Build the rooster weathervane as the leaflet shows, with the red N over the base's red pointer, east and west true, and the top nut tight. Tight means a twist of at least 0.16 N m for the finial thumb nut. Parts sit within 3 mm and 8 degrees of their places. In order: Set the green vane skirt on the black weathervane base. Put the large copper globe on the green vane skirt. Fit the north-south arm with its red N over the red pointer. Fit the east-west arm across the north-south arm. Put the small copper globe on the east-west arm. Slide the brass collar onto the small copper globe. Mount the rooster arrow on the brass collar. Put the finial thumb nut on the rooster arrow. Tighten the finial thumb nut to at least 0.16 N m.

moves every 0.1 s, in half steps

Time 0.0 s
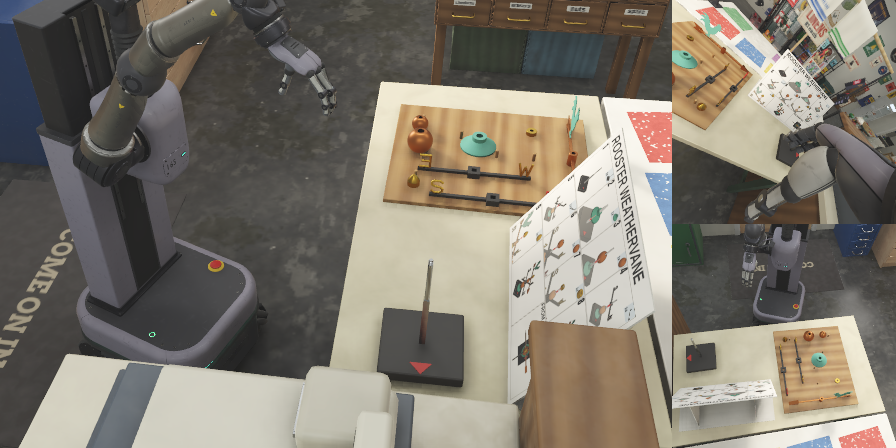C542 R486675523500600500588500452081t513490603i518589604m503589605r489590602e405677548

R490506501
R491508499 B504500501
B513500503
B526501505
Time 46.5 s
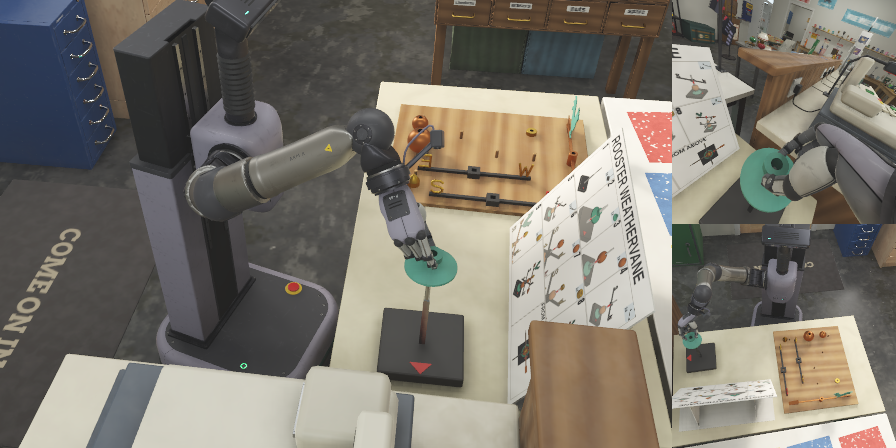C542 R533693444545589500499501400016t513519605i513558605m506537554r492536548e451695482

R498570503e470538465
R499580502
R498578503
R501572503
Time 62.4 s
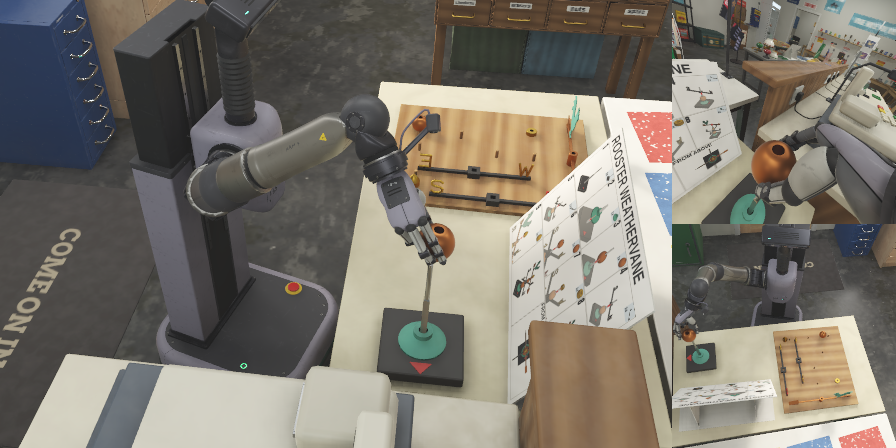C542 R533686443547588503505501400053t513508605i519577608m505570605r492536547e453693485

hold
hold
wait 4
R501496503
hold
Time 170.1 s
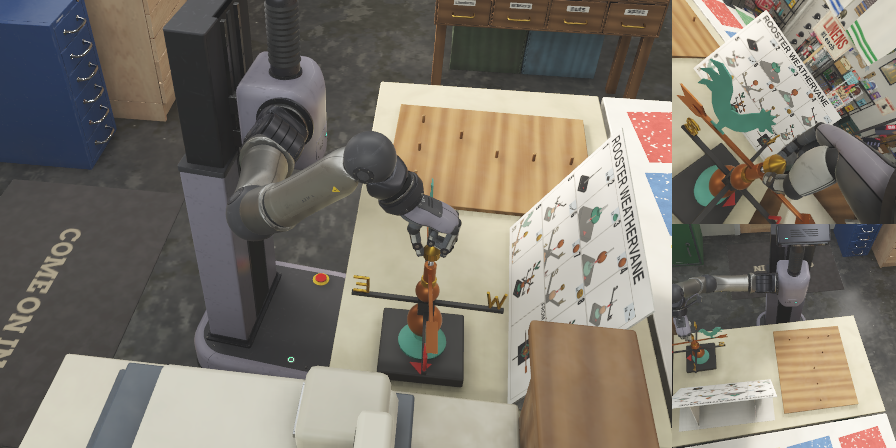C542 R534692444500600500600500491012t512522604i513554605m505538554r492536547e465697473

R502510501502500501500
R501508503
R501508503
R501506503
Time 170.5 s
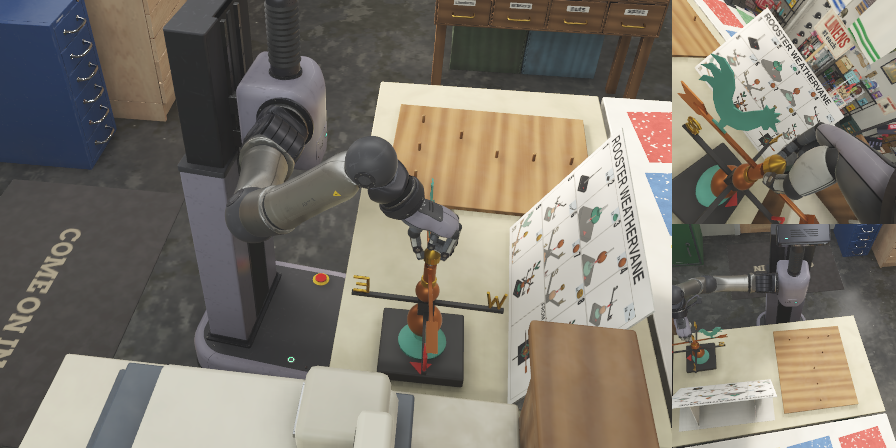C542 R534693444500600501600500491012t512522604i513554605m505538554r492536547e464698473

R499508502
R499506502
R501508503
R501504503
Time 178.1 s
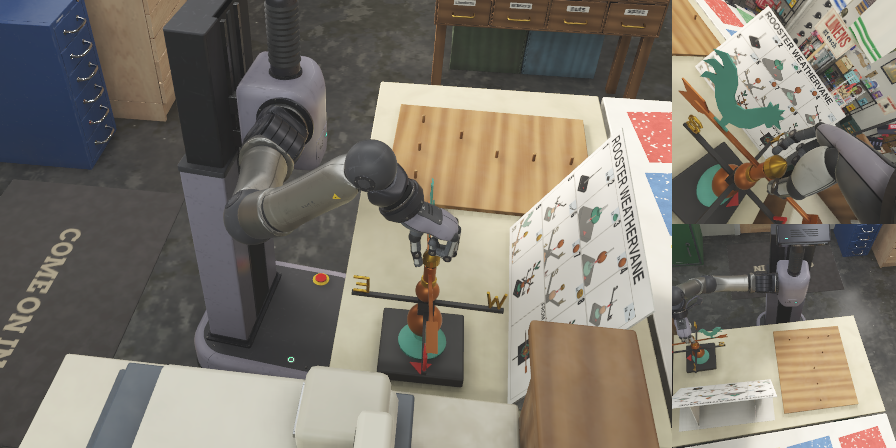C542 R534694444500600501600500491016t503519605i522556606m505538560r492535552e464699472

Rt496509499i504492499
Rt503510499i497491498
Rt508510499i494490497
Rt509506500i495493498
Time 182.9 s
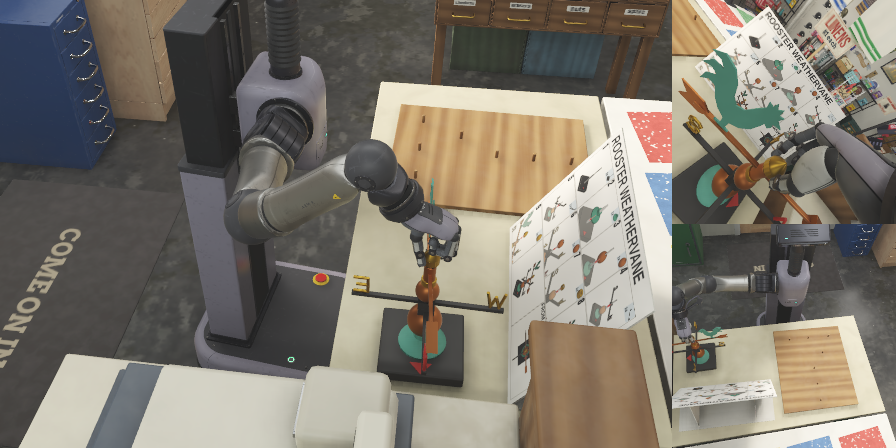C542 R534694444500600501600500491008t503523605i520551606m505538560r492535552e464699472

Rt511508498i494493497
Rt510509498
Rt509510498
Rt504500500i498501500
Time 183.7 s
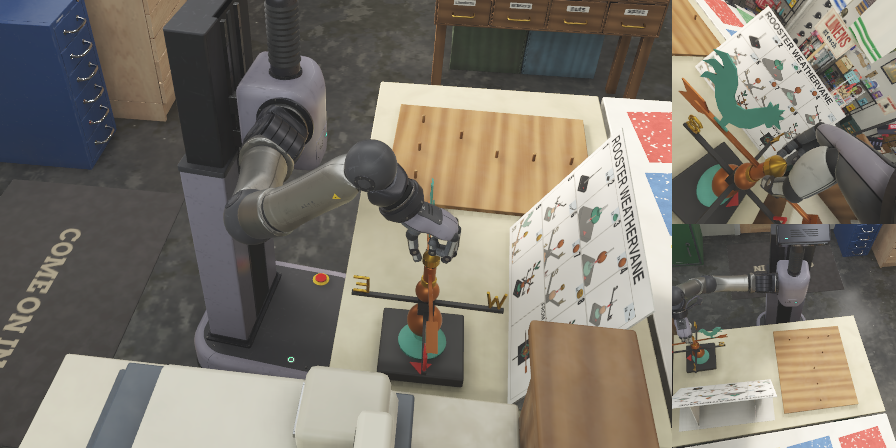C542 R534694444500600501600500491018t511517605i514558606m505538560r492535552e464699472

Rt485505500i513495500
Rt486508500i512493500
Rt494509500i506492499
Rt503510500i499491499
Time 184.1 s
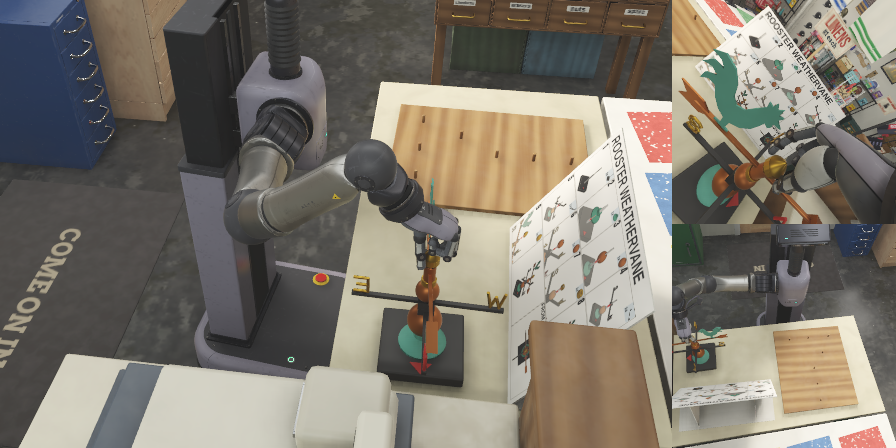C542 R534694444500600501600500491007t497524605i527550605m505538560r492535552e464699472

Rt508511499i494490497
Rt509507500
Rt508505500
Rt509505500i495494498
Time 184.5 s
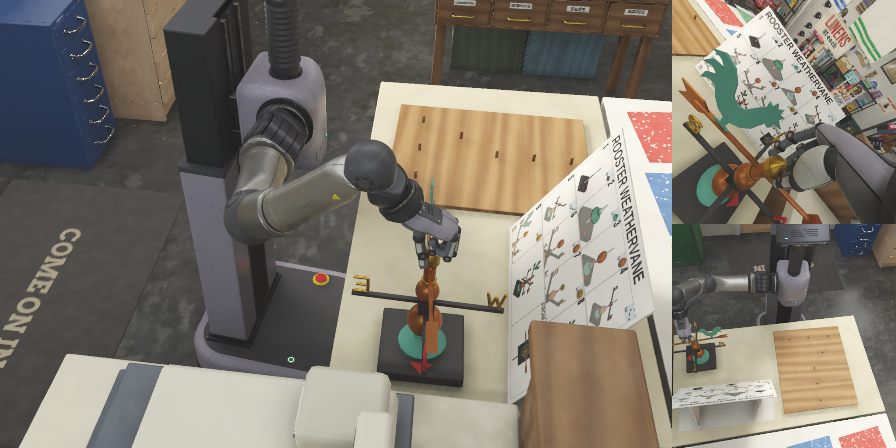C542 R534695444500600501600500491004t500526605i524548605m505538560r492535552e464699472

Rt509505499i494494498
Rt510505498i493495497
Rt511506498i494494497
Rt511508498i494493497
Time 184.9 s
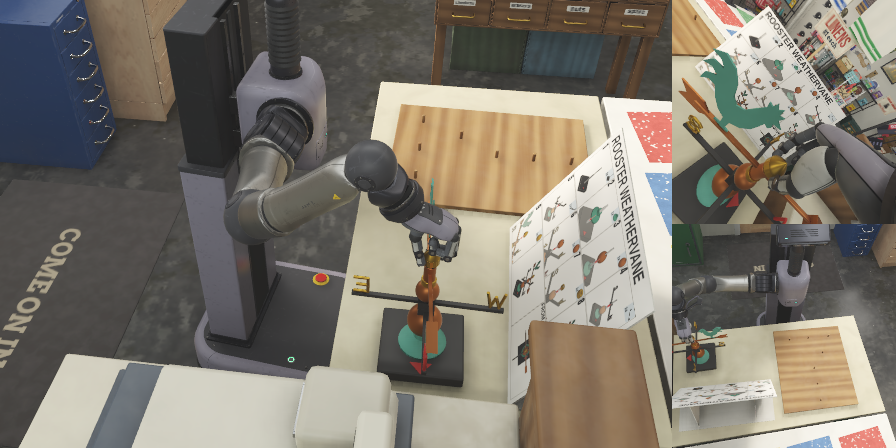C542 R534695444500600501600500491010t504522605i519552605m505538560r492535552e464699472

Rt510509498
Rt509510498
Rt506501500i498501500
Rt504498500i498503500
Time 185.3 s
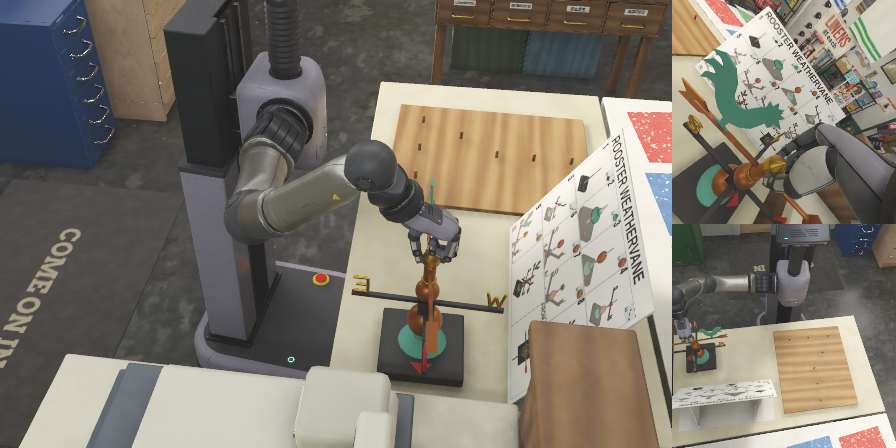C542 R534695444500600501600500491013t512520605i513554606m505538560r492535552e464699472

Rt502496500i498505500
Rt499497499i501503499
Rt492499499i507501499
Rt486503500i512497500
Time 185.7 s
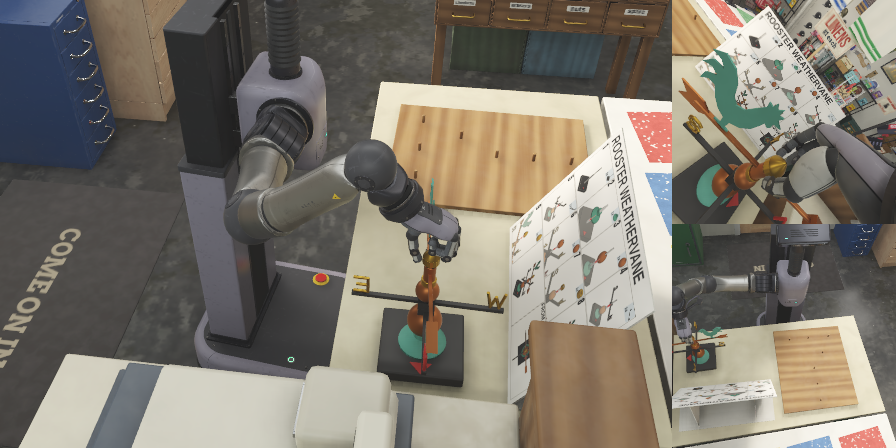C542 R534694444500600501600500491017t509517604i517557605m505538560r492535552e464699472

Rt485507500i513494500
Rt491508500i508493500
Rt499509499i501492499
Rt506510499i496490498
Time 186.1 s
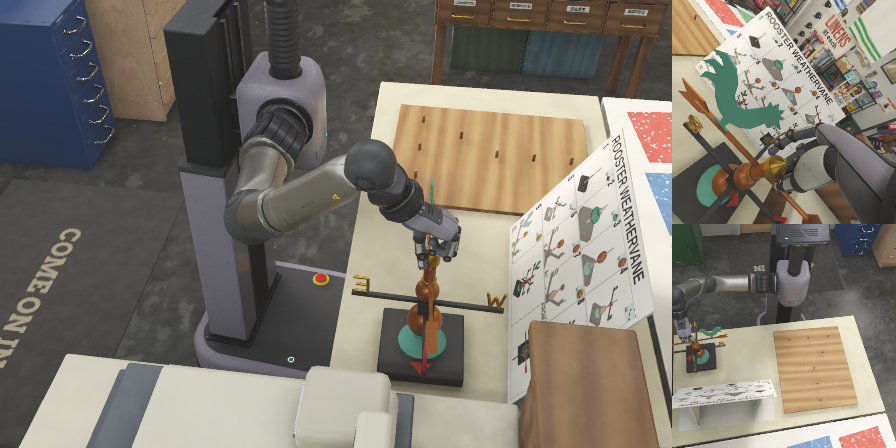C542 R534694444500600501600500491007t498525605i527550605m505538560r492535552e464699472

Rt508510499i494490498
Rt508506500i495493498
Rt508505500i495494498
Rt509505499i495494497
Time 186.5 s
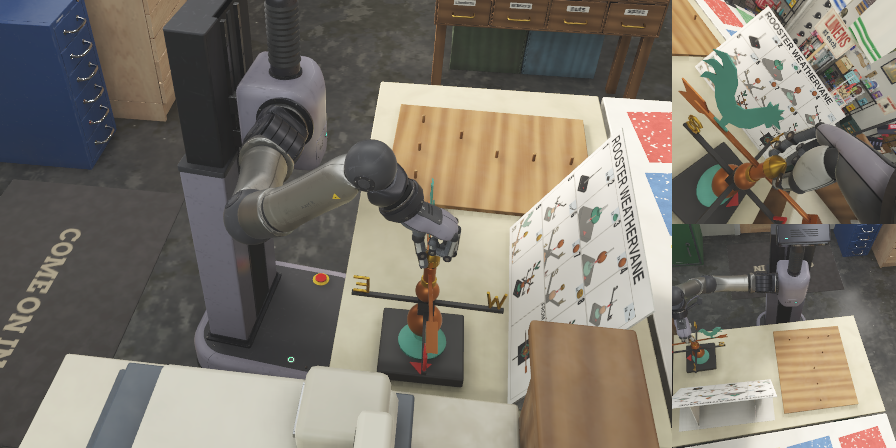C542 R534694444500600501600500491005t500526604i523549605m505538560r492535552e464699472

Rt510505499i494495497
Rt511506498i494494497
Rt512507498i494494497
Rt511508498i495493497
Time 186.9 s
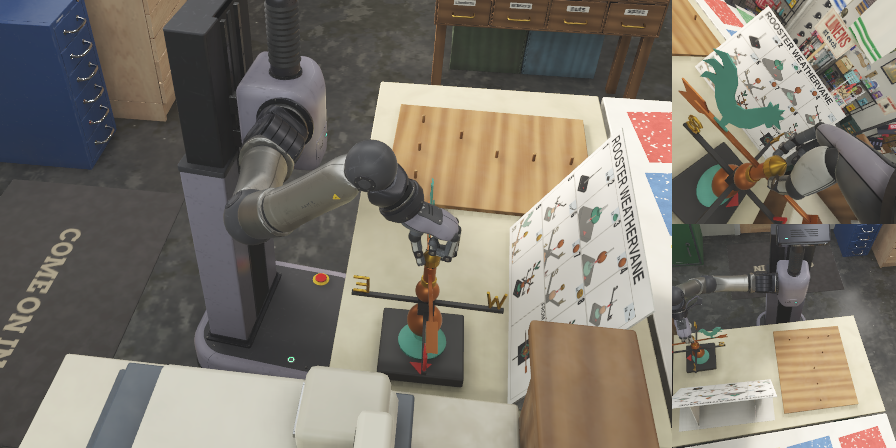C542 R534695444500600501600500491011t506522604i517552605m505538560r492535552e464699472

Rt510509498i496492498
Rt508510498
Rt504499500i498502500
Rt503496500i499504500
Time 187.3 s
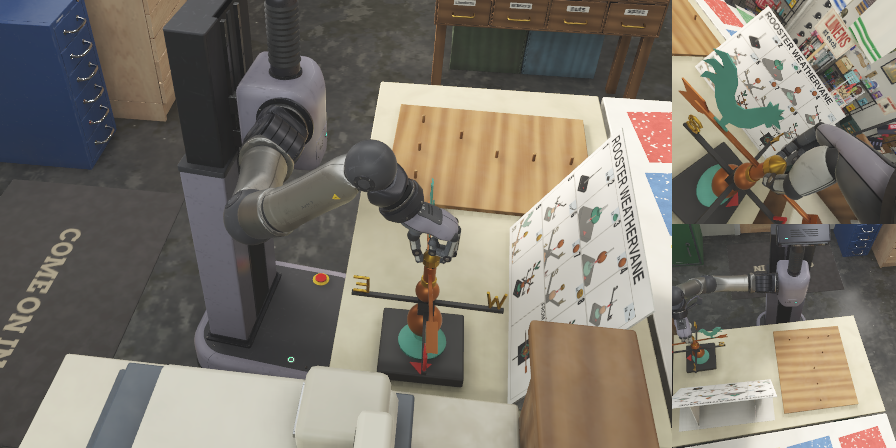C542 R534694444500600501600500491014t512520605i513554606m505538560r492535552e464699472

Rt501496500i499504500
Rt495498500i504503500
Rt488501500i510499500
Rt485506500i514495500
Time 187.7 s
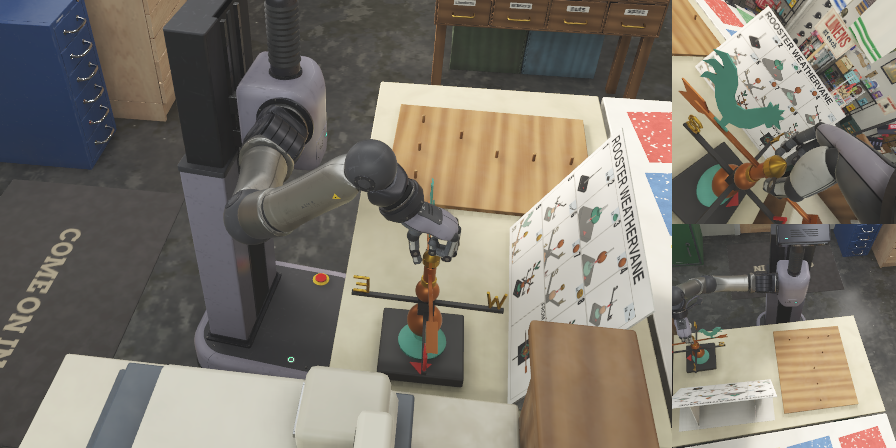C542 R534694444500600501600500491017t506518605i519557606m505538560r492535552e464699472

Rt489508500i511493500
Rt496509499i505492499
Rt503510499i497491498
Rt508510499i494490497
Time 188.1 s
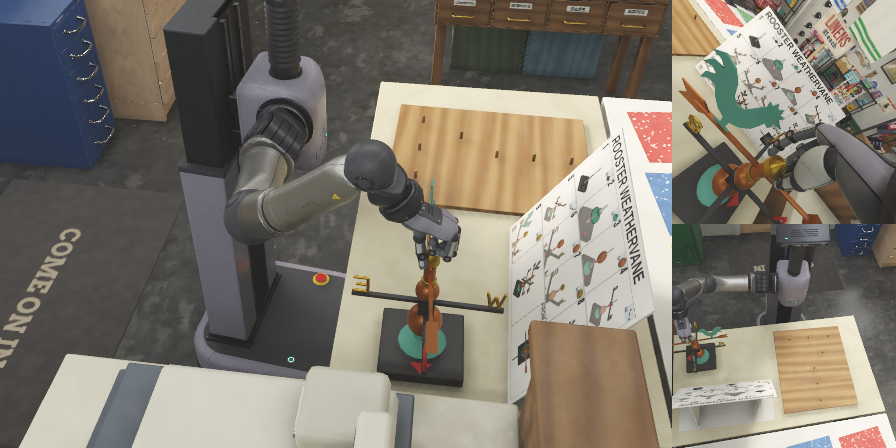C542 R534695444500600501600500491004t499527605i526548605m505538560r492535552e464699472

Rt509506500
Ri495494498
Rt509505500
R501500503t509505499i494494498
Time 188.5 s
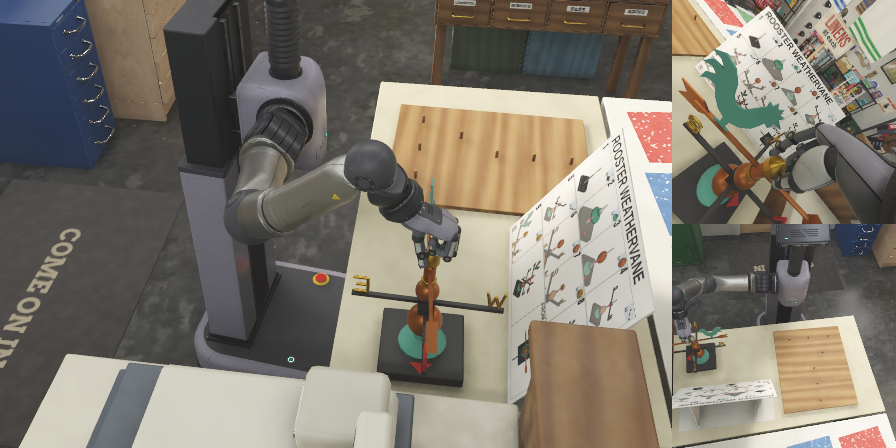C542 R534694444500600501600500491006t501525605i523549606m505538560r492535552e464699472

Rt510506498i494494497
Rt511506498i494494497
Rt511508498i494493497
Rt511509498
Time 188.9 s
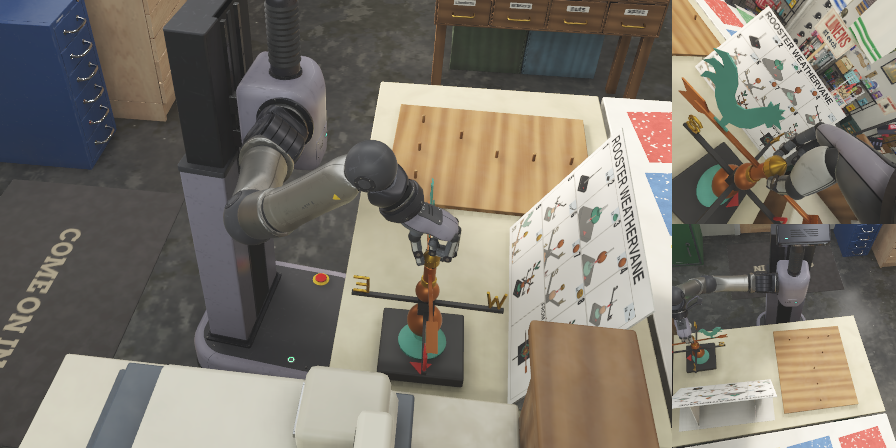C542 R534695444500600501600500491011t506522605i517552605m505538560r492535552e464699472

hold
Rt505500500i498501500
Rt503497500i498504500
Rt503496500i499505500
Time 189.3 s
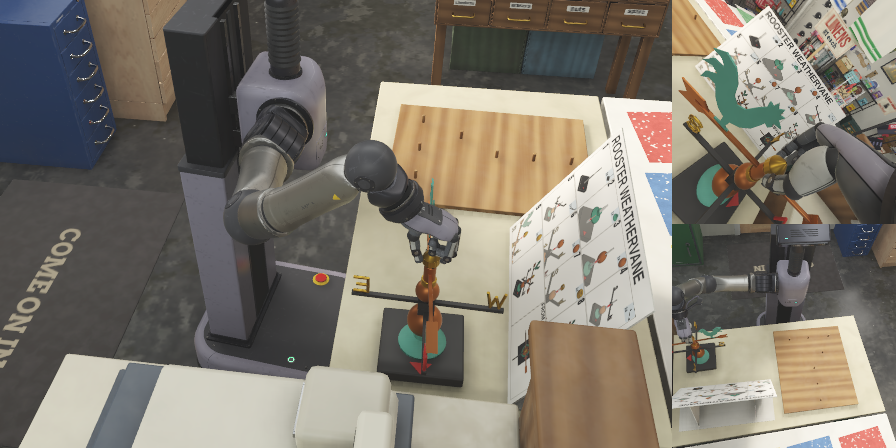C542 R534695444500600501600500491015t513519605i513556606m505538560r492535552e464699472

Rt498497500i502503500
Rt491500500i508500500
Rt486504500i513496500
Rt486507500i513493500
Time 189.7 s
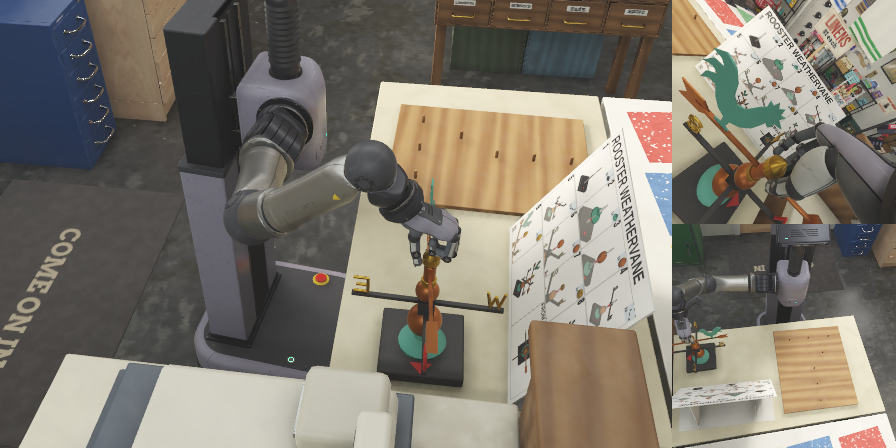C542 R534695444500600501600500491015t503519605i523556606m505538560r492535552e464699472

Rt493508499i507493499
Rt500510499i499491498
Rt506511499i494490498
Rt508509499i494491498
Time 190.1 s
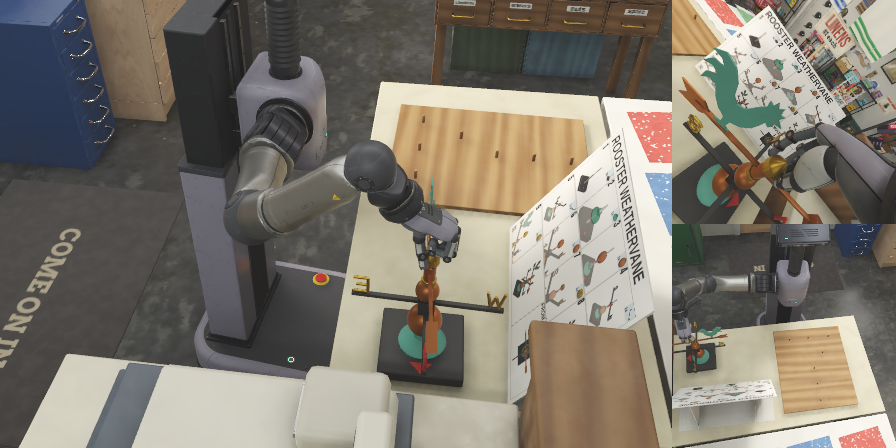C542 R534695444500600501600500491004t499526605i525548605m505538560r492535552e464699472

Rt508506500i495494498
Rt509505500
Rt510505499i495494497
Rt510505498i494494497
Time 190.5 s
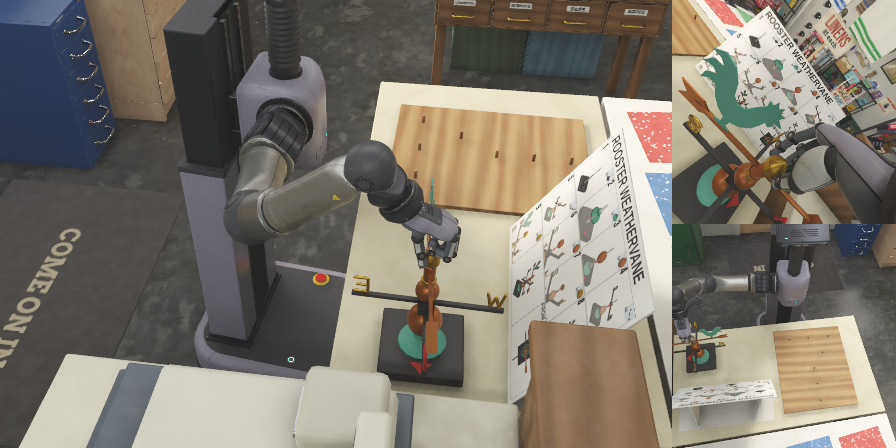C542 R534695444500600501600500491007t502525605i522550605m505538560r492535552e464699472

Rt511506498i494494497
Rt511507498i494494497
Rt511508498i495493497
Ri496492498
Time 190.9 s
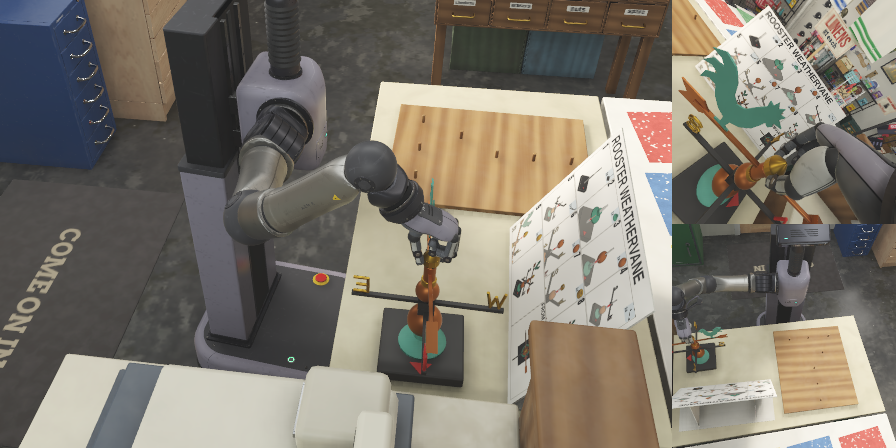C542 R534695444500600501600500491012t509521605i515553605m505538560r492535552e464699472

Rt508510498
Rt503499500i498502500
Rt502496500i499505500
Rt500496500i500505500
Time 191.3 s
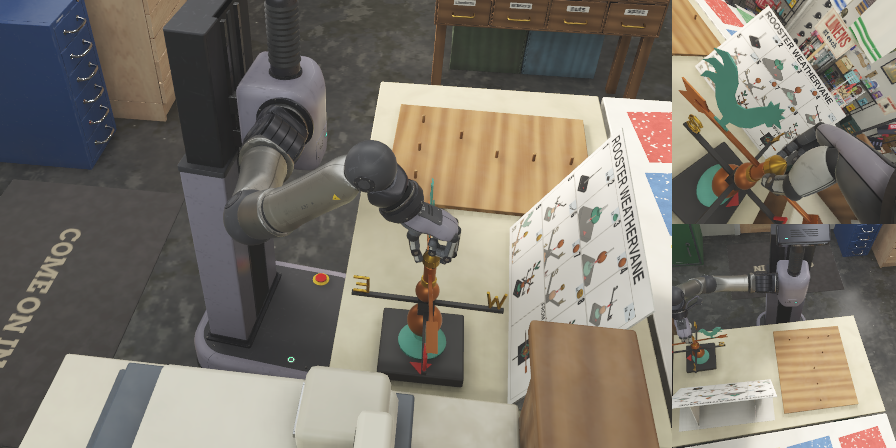C542 R534695444500600501600500491016t513519605i512556606m505538560r492535552e464699472

Rt494498500i506502500
Rt487502500i511498500
Rt485506500i514494500
Rt489508500i509493500
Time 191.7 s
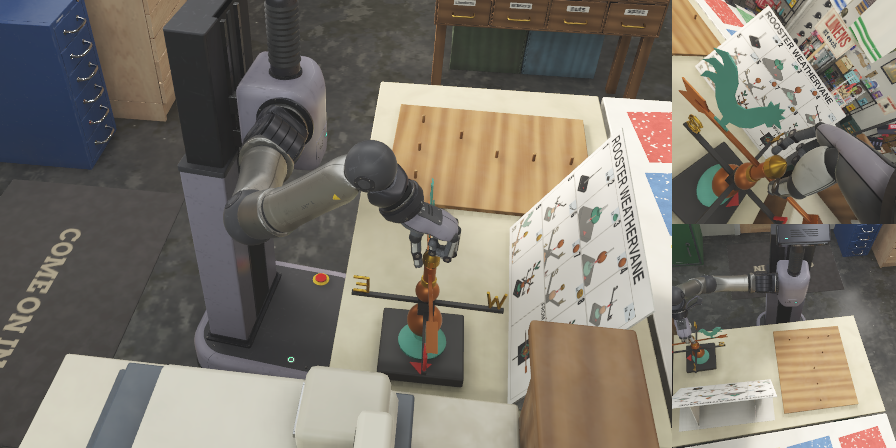C542 R534695444500600501600500491014t500520605i525554606m505538560r492535552e464699472

Rt498509500i503492499
Rt505510499i496490498
Rt508510499i494490497
Rt509506500i495493498
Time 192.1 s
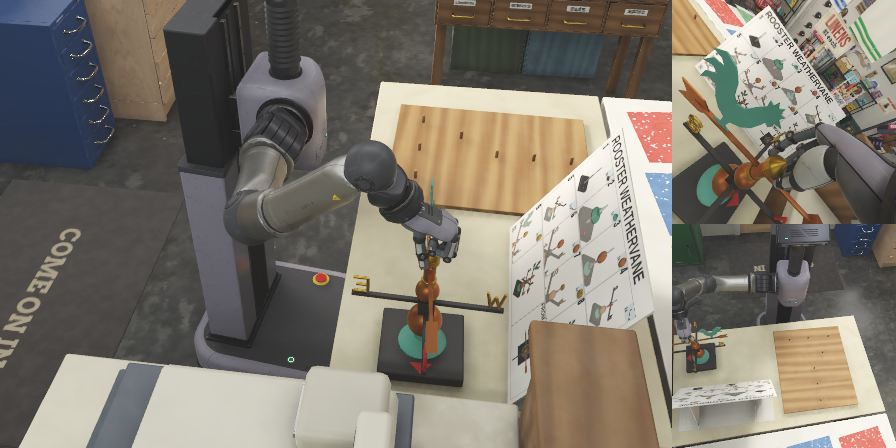C542 R534695444500600501600500491004t500527605i525548605m505538560r492535552e464699472

Rt508505500
Rt509505499i495494497
Rt509505499i494494497
Rt510506498i493494497
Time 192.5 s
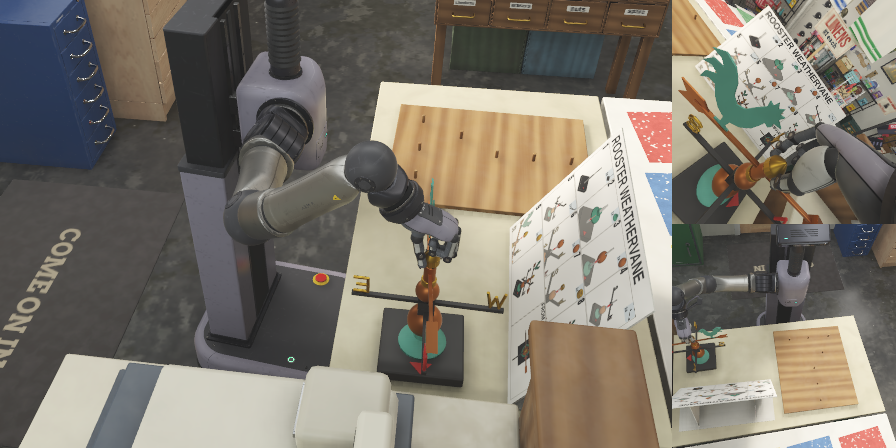C542 R534695444500600501600500491008t502524605i521550605m505538560r492535552e464699472

Rt511507498i494494497
Rt511508498i494493497
Rt510509498
Rt509510498i498492498
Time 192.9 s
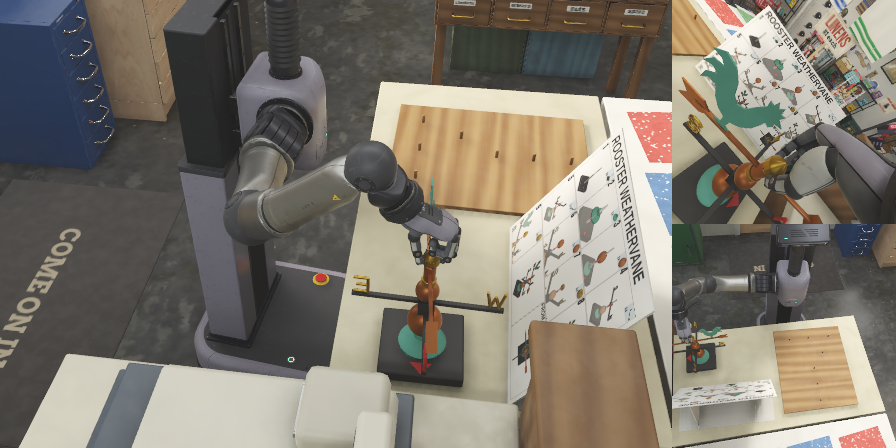C542 R534695444500600501600500491012t510521605i514553605m505538560r492535552e464699472

Rt504500499i498501500
Rt503497499i499504500
Rt501496500i499505500
Rt496497500i503503500
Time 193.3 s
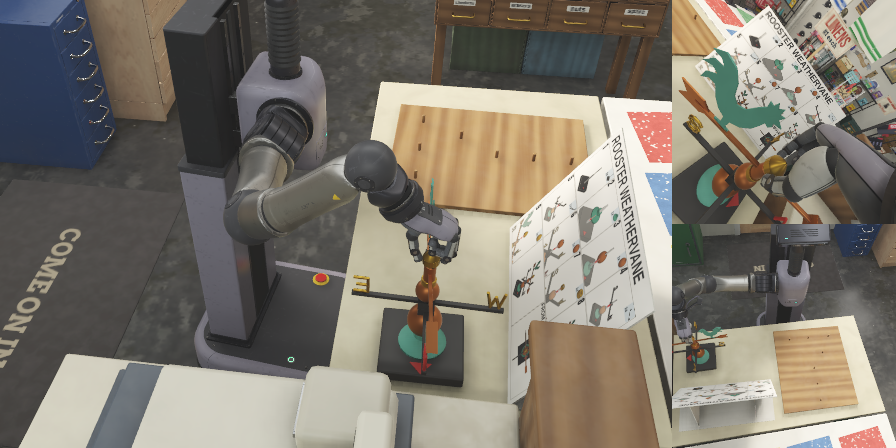C542 R534695444500600501600500491016t513518604i512556605m505538560r492535552e464699472

Rt490500500i509500500
Rt485505500i513495500
Rt487507500i512493500
Rt494509500i506492499
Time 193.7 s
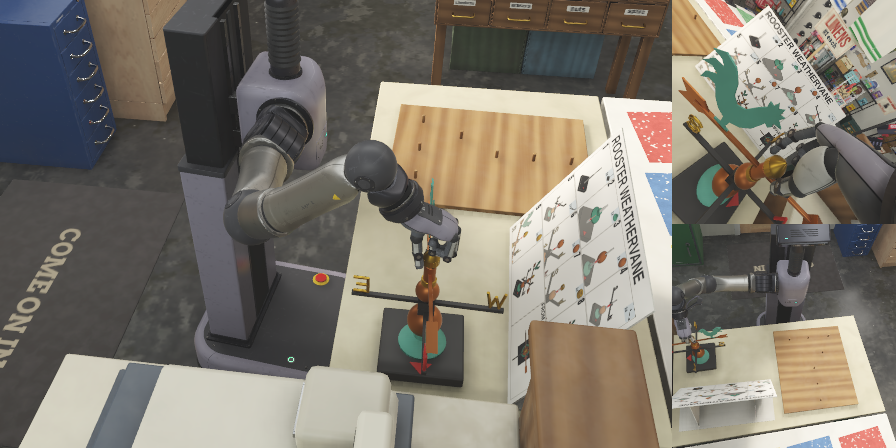C542 R534695444500600501600500491013t499520605i525554606m505538560r492535552e464699472

Rt502510500i499491499
Rt507511499i494490497
Rt509507500
hold
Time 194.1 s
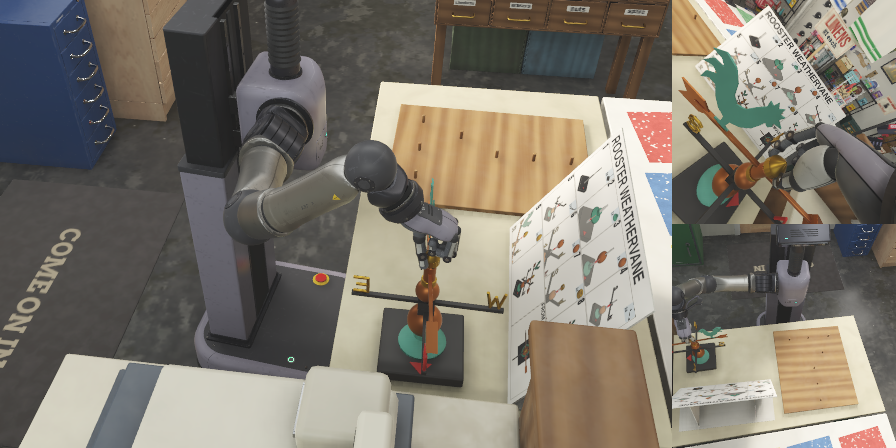C542 R534695444500600501600500491004t500527605i524548605m505538560r492535552e464699472

Rt509505500i495494498
Rt510505499i495494498
Rt511505498i494494497
Rt511506498i494494497
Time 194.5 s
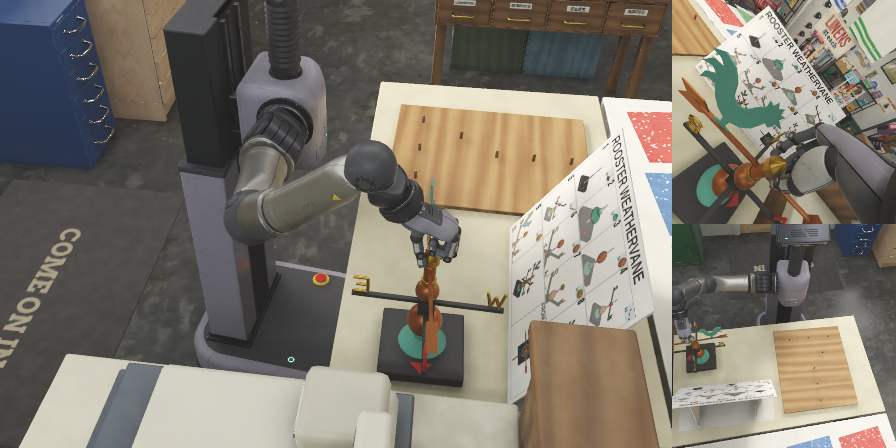C542 R534695444500600501600500491009t503523605i521551606m505538560r492535552e464699472

Rt511507498i494494497
Rt510509498i494493497
Rt509510498
Rt505500500i497501500
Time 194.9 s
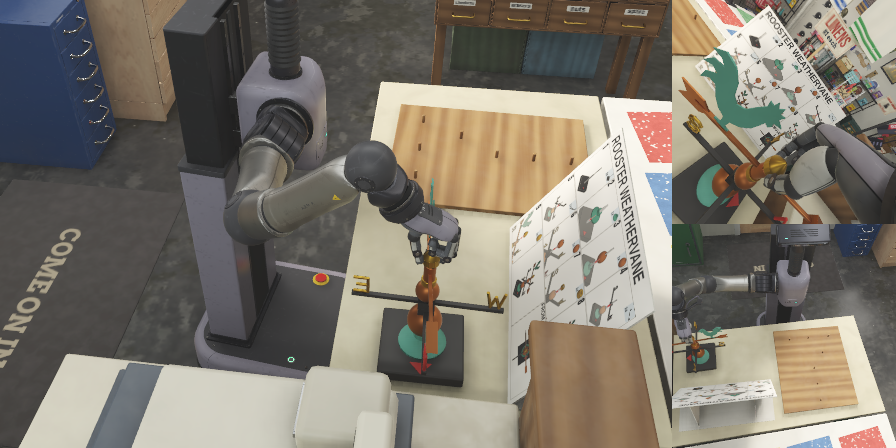C542 R534695444500600501600500491012t511521605i513553605m505538560r492535552e464699472

Rt504498499i499503500
Rt502496499i499505500
Rt499497500i501503500
Rt492499500i507501500
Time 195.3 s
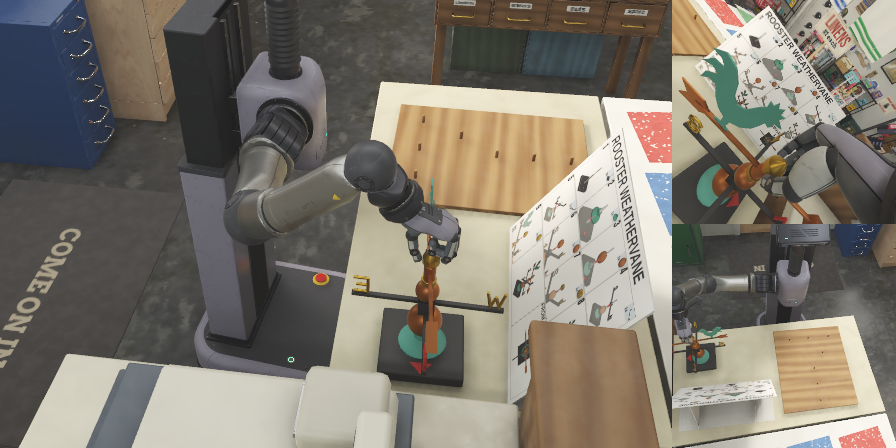C542 R534695444500600501600500491017t513518604i512557605m505538560r492535552e464699472

Rt486503500i512497500
Rt485507500i513494500
Rt491508500i508493500
Rt499509500i501492499
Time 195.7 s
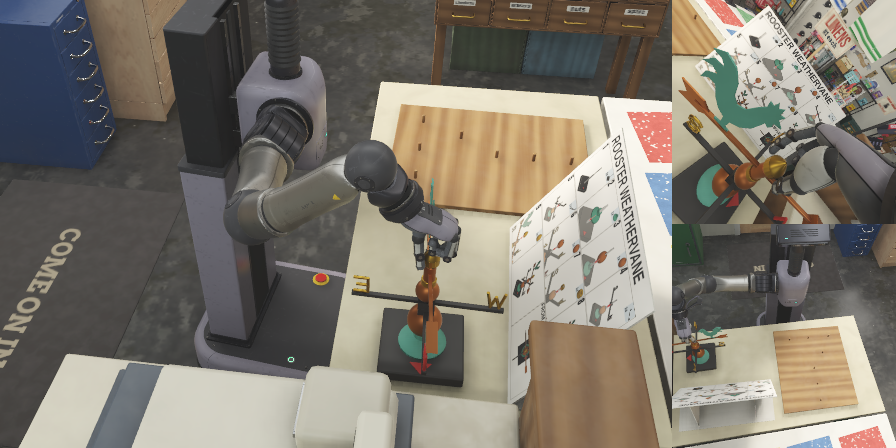C542 R534695444500600501600500491009t497523605i527552606m505538560r492535552e464699472

Rt506510500i496490498
Rt508510499i494490497
Rt509506500i496493498
Ri495494498
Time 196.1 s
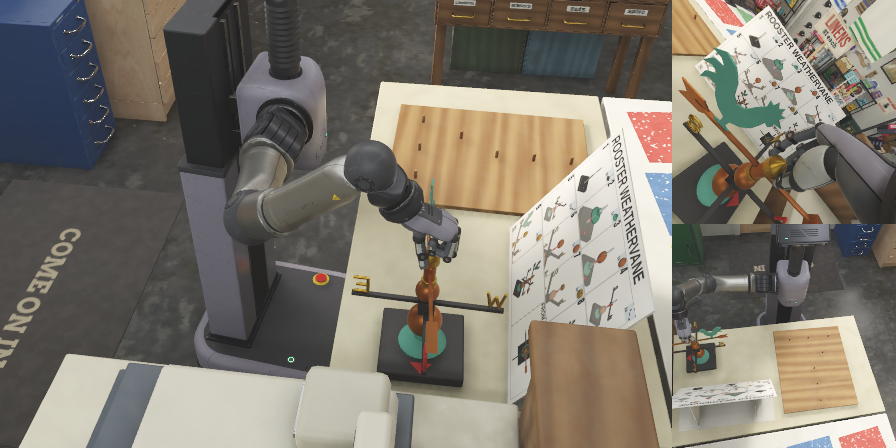C542 R534695444500600501600500491004t500527605i524548605m505538560r492535552e464699472

Rt509505499
Rt510505498i494494497
Rt511506498i494494497
Rt511507498i493494497
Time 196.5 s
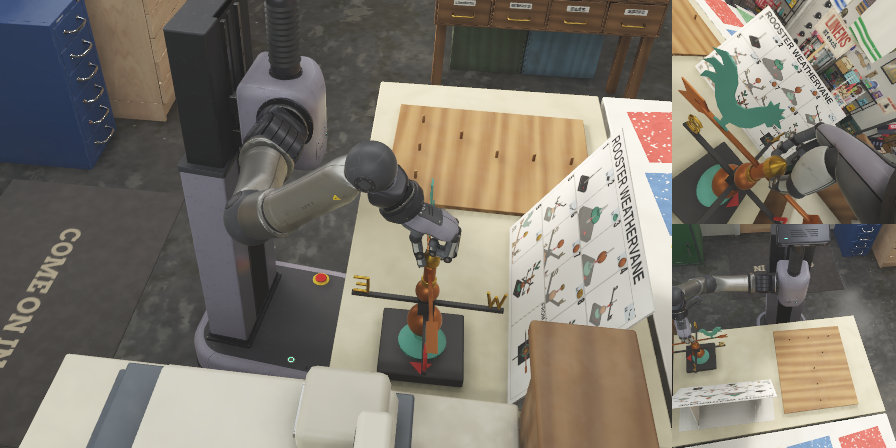C542 R534695444500600501600500491009t504523604i519551605m505538560r492535552e464699472

Rt511508498i494493497
Rt510509498
hold
Rt504499500i499502500
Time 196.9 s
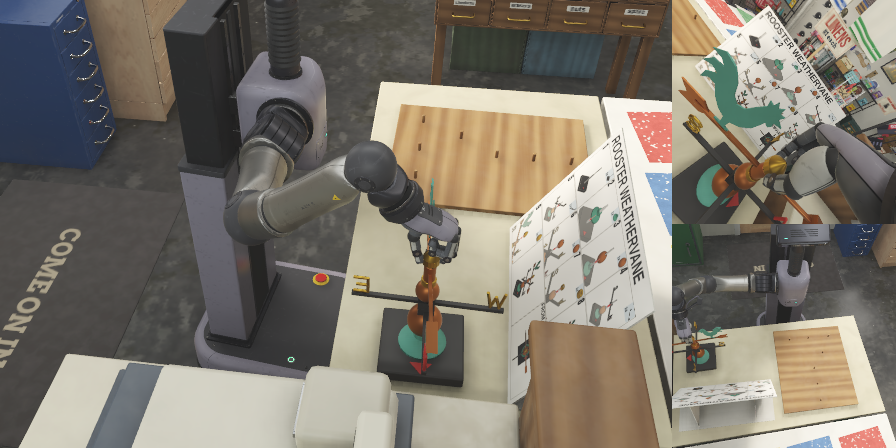C542 R534695444500600501600500491012t512521605i513553605m505538560r492535552e464699472

Rt503496500i499505500
Rt501496500
Rt495498500i504503500
Rt488502500i510499500
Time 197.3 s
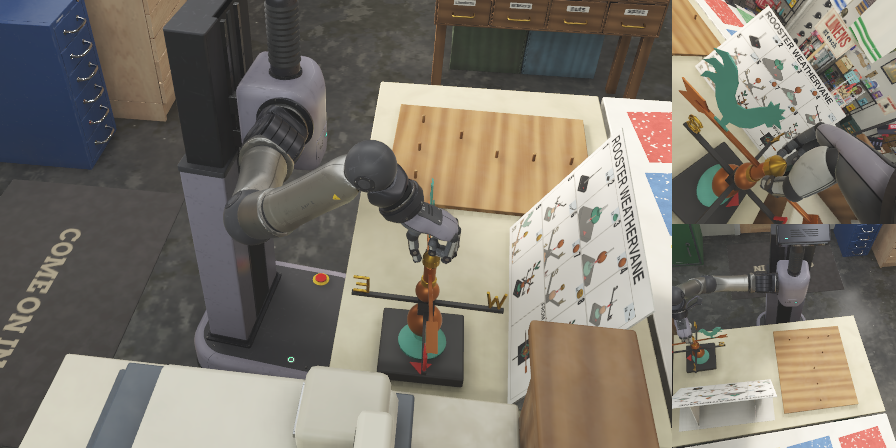C542 R534695444500600501600500491018t511517605i515558605m505538560r492535552e464699472

Rt485506500i514494500
Rt488508500i510492500
Rt496508499i504492499
Rt504510499i498491498
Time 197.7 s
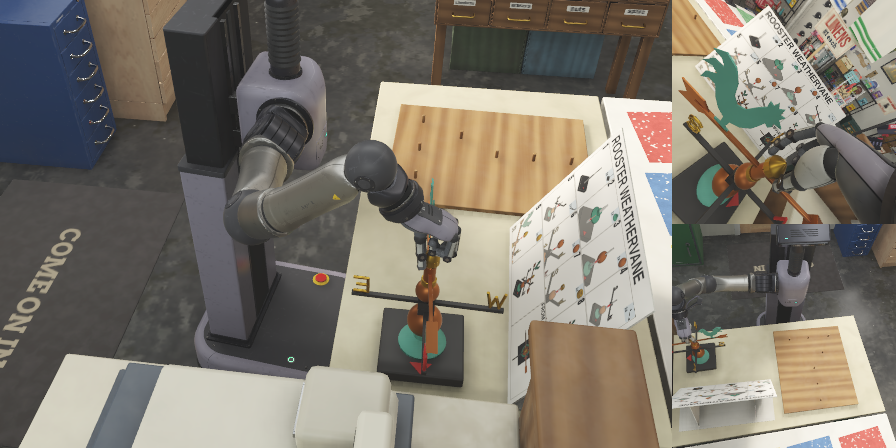C542 R534695444500600501600500491006t498525605i526550605m505538560r492535552e464699472

Rt508510499i495490498
Rt509506500i495493498
Ri495494498
Rt508505499i494494497
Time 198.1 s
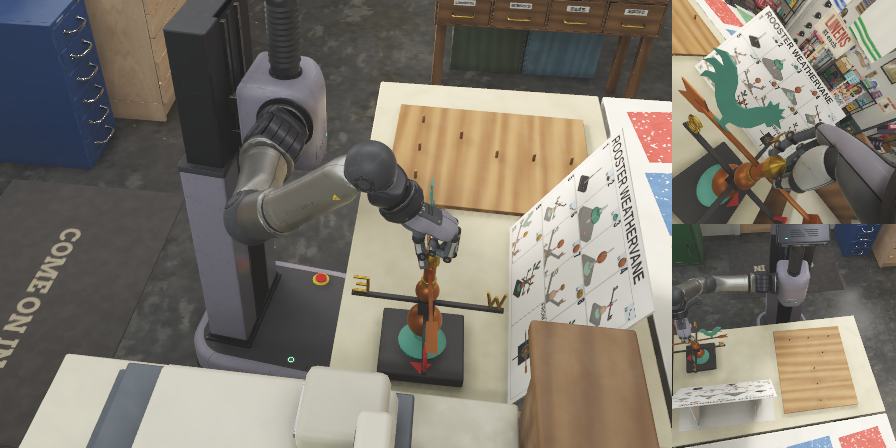C542 R534695444500600501600500491004t500526605i525548605m505538560r492535552e464699472

Rt509505499i494494497
Rt511506498i494494497
Rt511507498i494494497
Rt511508498i494493497
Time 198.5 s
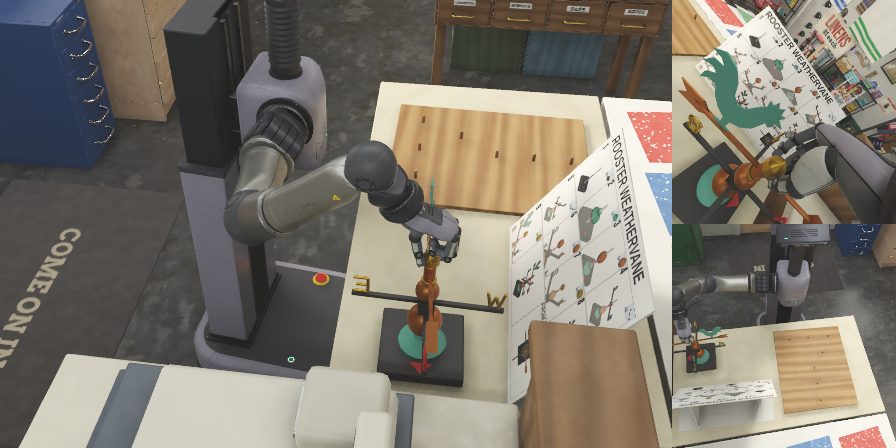C542 R534695444500600501600500491010t505522604i519552605m505538560r492535552e464699472

Rt510509498
Rt509510498i497492498
Rt505500500i498501500
Rt504497499i499504500
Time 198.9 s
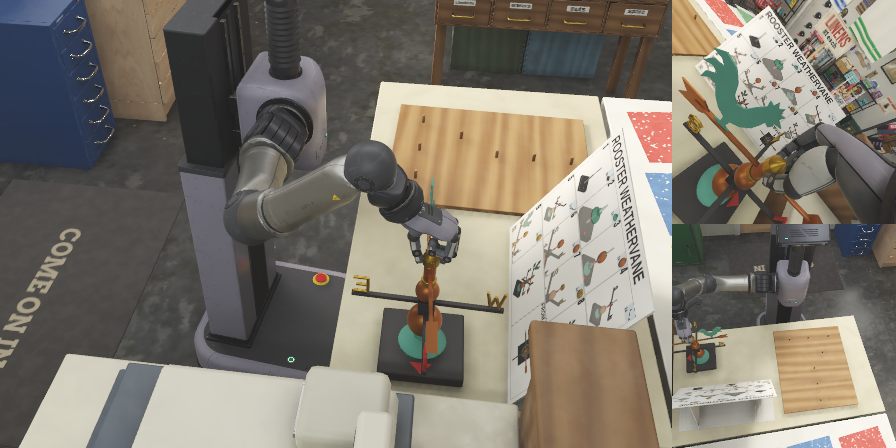C542 R534695444500600501600500491013t512520605i513554606m505538560r492535552e464699472

Rt502496500i499505500
Rt498497500i502503500
Rt491500500i508500500
Rt486504500i513496500
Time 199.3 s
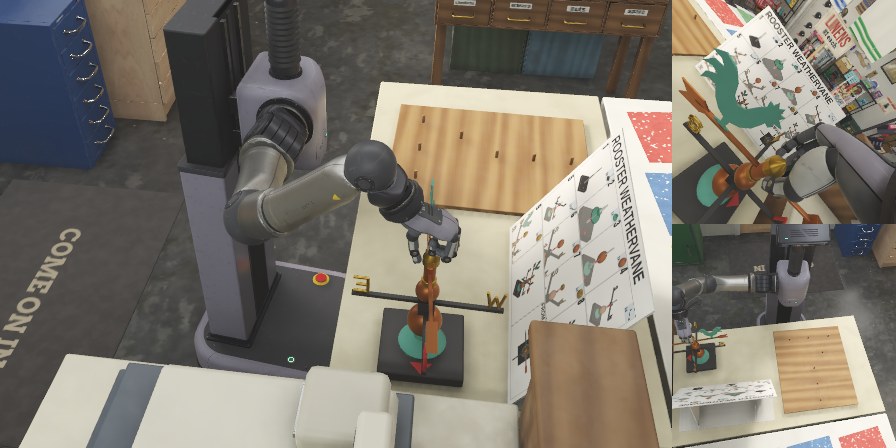C542 R534695444500600501600500491018t508517605i517557606m505538560r492535552e464699472

Rt486507500i513493500
Rt492508500i507493500
Rt500509500i500491499
Rt506511499i494490497
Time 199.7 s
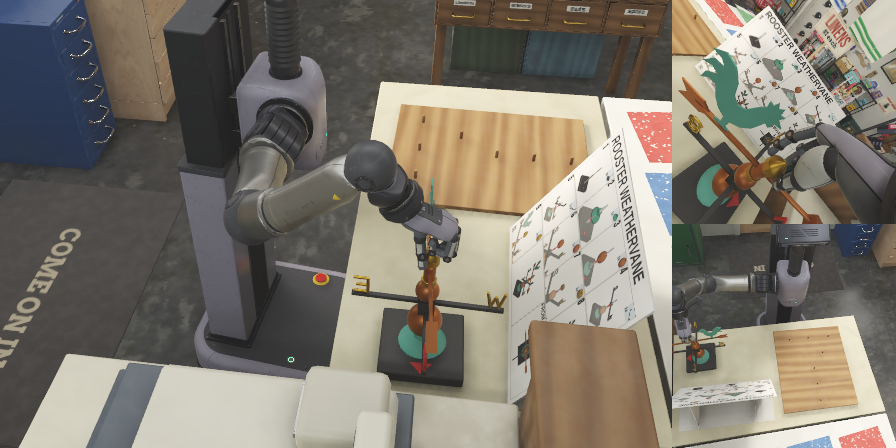C542 R534695444500600501600500491005t499526605i526548605m505538560r492535552e464699472

Rt508510499i494490497
Rt508506500i495494498
Rt508505500i495494498
Rt509505499i494494497
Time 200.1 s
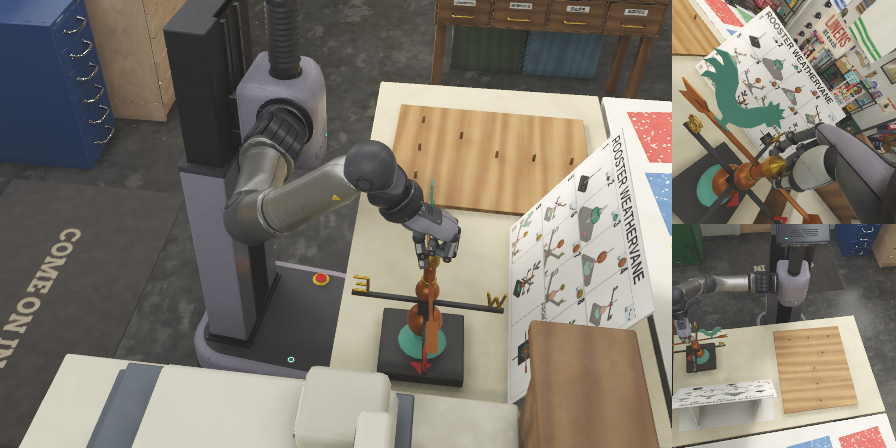C542 R534695444500600501600500491005t501525605i523549606m505538560r492535552e464699472

Rt510505498i494494497
Rt511506498i494494497
Rt511507498i494494497
Rt511509498i495493497
